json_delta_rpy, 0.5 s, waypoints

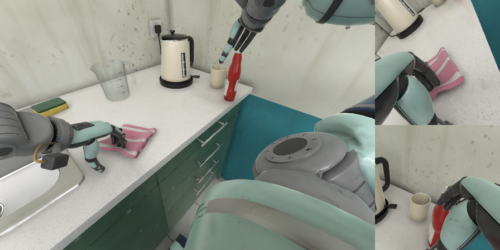R 340 -525 225, 44 -9 -89, 18 -97 18, 87, tips 15 -4 124, 21 98 126, 4 98 125, -13 98 122. L 424 -124 25, 3 -9 -100, -35 93 -9, 64, tips 15 -6 124, 21 -85 125, 4 -85 125, -12 -85 122. Camera 103 -63 348, 51 -58 -64, -75 -67 1

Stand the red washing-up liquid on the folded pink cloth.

{"right": {"position": {"x": -17.4, "y": -43.7, "z": -5.2}, "rotation": {"roll": 4.9, "pitch": -5.5, "yaw": -20.6}, "grip": 0.91, "thumb": {"thumb_x": 0.0, "thumb_y": -0.6, "thumb_z": 0.3}, "index": {"index_x": 0.5, "index_y": 0.4, "index_z": 0.1}, "middle": {"middle_x": 0.1, "middle_y": 0.8, "middle_z": -0.4}, "ring": {"ring_x": 0.0, "ring_y": 0.2, "ring_z": 0.0}}, "left": {"position": {"x": 6.6, "y": 72.0, "z": 63.7}, "rotation": {"roll": -2.3, "pitch": -1.1, "yaw": 0.1}, "grip": 0.63, "thumb": {"thumb_x": 0.1, "thumb_y": -3.5, "thumb_z": 0.2}, "index": {"index_x": 0.5, "index_y": 0.1, "index_z": 0.5}, "middle": {"middle_x": -0.4, "middle_y": 0.3, "middle_z": -0.2}, "ring": {"ring_x": 0.2, "ring_y": 0.5, "ring_z": 0.1}}}
